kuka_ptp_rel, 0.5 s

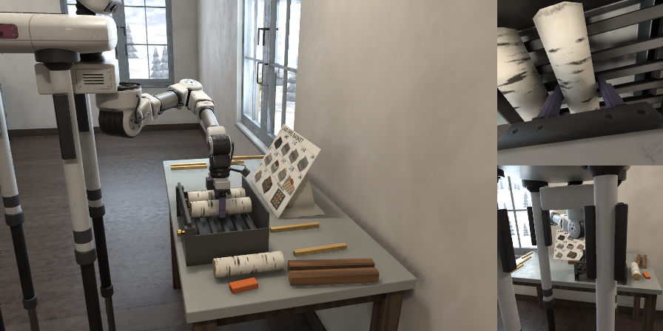R joints -53 98 108 140 99 72 -87, 535 -71 857, 0 0 -100, 0 -100 0, 64. Torso joints 677. Base. Camera 313 -1269 1424, 24 92 -32, 97 -25 2

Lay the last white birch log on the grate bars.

PTP_REL {A1 -1.17, A2 3.72, A3 -8.12, A4 1.39, A5 -8.49, A6 2.41, A7 0.91}
